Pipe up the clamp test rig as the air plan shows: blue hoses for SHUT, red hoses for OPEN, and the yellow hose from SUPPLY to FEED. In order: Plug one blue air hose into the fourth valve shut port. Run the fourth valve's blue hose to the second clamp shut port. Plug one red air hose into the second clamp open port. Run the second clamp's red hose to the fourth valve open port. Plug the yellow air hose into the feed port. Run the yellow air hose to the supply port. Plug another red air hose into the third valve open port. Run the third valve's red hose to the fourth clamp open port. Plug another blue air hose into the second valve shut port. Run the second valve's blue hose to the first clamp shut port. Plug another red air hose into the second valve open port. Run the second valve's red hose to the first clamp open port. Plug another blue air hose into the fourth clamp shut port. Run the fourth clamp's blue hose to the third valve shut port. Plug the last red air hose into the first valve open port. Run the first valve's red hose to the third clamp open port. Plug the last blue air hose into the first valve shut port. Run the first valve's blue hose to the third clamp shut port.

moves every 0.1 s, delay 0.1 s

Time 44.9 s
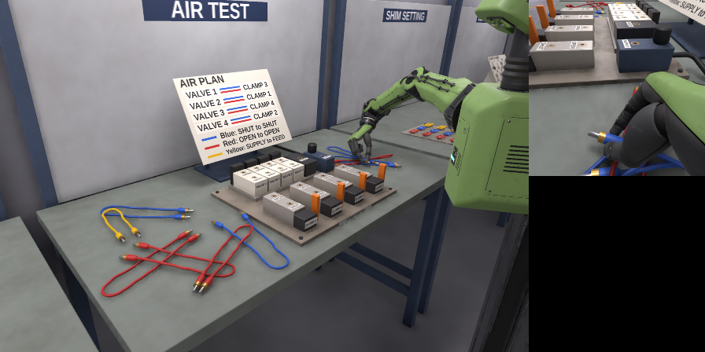C523 R598621578518585451406501466002t515533624i516557626m507544567r490540559e632546555

Rt503522492m500500497r500501498
Ri504479491m500501498
Rr500501499
hold
hold
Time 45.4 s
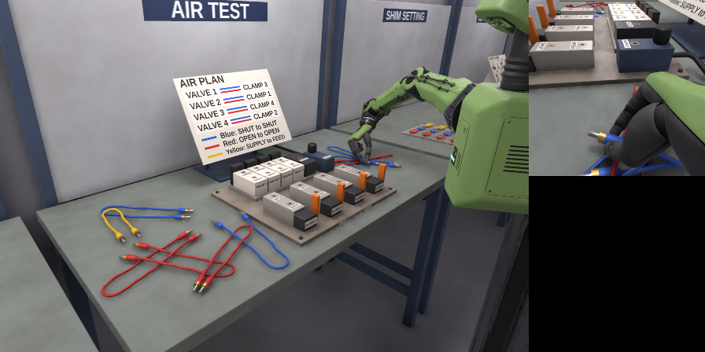C523 R598621578519585451406501466002t515534624i516556626m507545563r490542556e632546555

hold
R500498500
R500494500e500495500
R500488499e500488500
R500482499e500482500
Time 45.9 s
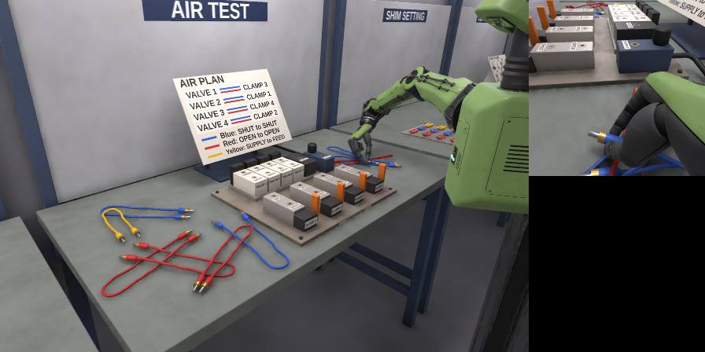C523 R598619579519585451406501466002t515534624i516556626m507545563r490543556e632546555

R501477499e500479500
R501473499e499478500
R500472499e499477500
R500475499e500478500
R500476499e500478500
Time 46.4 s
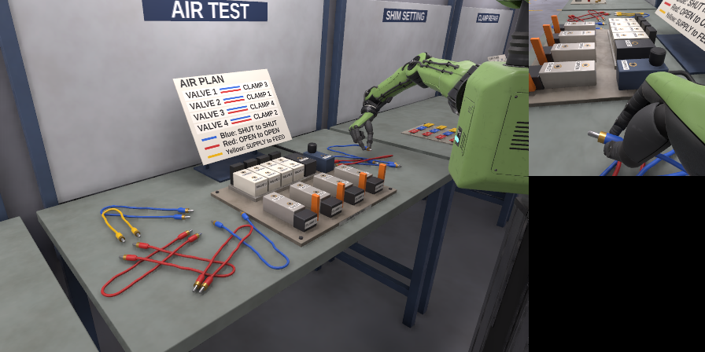C523 R598607579519585450406500465002t515534624i516556626m507545563r490543556e631534555

R500477498e500478500
R500477498e500478500
R500476499e500478500
R501476499e500478500
R501477498e500478500
